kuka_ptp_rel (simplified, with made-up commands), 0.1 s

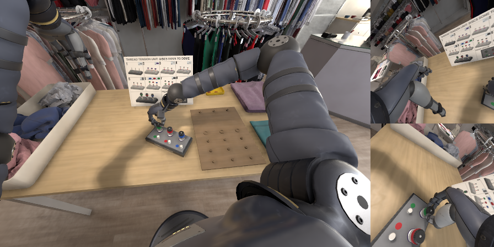R joints 111 40 -128 107 77 -29 35, 547 -114 87, 0 0 -100, 75 66 0, 18, tips 16 30 124, 24 62 126, 6 64 125, -10 40 63, -22 40 57. L joints 89 6 -41 79 39 -115 43, 608 48 378, 0 0 -100, -100 0 0, 96, tips 15 12 123, 21 -106 124, 4 -106 125, -13 -107 122, -28 -104 102. Torso joints 655. Base. Camera 119 -36 545, 59 -32 -74, -47 -88 0

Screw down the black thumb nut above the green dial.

R: PTP_REL {A1 -2.84, A2 0.21, A3 4.31, A4 1.99, A5 -7.22, A6 -8.16, A7 12.13}
R: GRIP(15.7)
L: PTP_REL {A1 0.03, A2 0.06, A3 0.06, A4 0.13, A5 0.05, A6 -0.10, A7 0.02}
